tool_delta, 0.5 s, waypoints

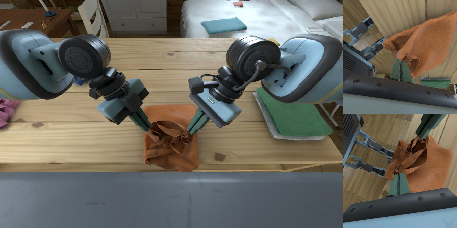R 61 330 158, -41 87 -28, -55 1 83, 3. L -73 330 167, 42 87 -28, 55 1 84, 4. Base. Head 0 58. Camera 1270, 0 85 53, 100 0 0

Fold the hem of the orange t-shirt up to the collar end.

R488460568511500482498 L511467573511500519502 B500500500 E500499
